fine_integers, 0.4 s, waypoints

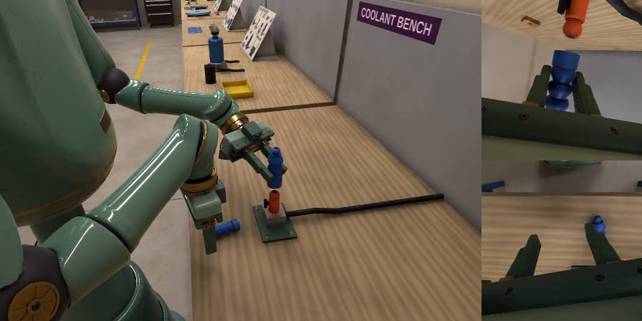R 286 -101 940, 0 0 -100, -17 99 0, 62. L 452 -25 1008, 40 -82 -41, 90 44 0, 31. Base. Camera 272 -537 1388, 17 82 -54, 97 -23 -3
28613,-10092,94050,-2668,31250,58,6242,45226,-2501,100760,10888,17565,-7052,3075,0,0,0

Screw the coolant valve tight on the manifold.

28608,-10090,94047,-2666,31250,57,6242,45208,-2449,100252,10889,17555,-7064,14,16,-2,0
